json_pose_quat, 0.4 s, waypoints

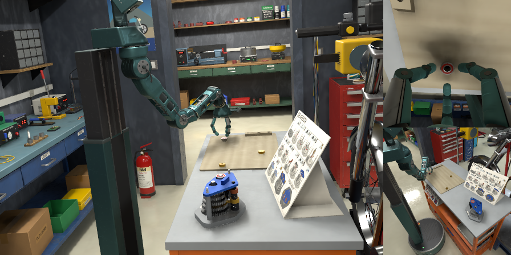R 305 471 55, 0 0 -100, -23 -97 0, 52, tips 0 -34 152, 30 17 152, -29 17 153. Base. Camera 972 -1595 633, -37 90 -24, 93 36 -9
{"arm": {"position": [0.305, 0.471, 0.055], "rotation": [0.001, -0.993, 0.116, -0.002], "gripper": 0.052, "thumb": [0.000, -0.034, 0.152], "index": [0.030, 0.017, 0.152], "middle": [-0.029, 0.017, 0.153]}, "base": [0.000, 0.000, 0.000]}

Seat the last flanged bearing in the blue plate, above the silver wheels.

{"arm": {"position": [0.306, 0.472, 0.028], "gripper": 0.051, "thumb": [0.000, -0.034, 0.153], "index": [0.030, 0.017, 0.153]}}
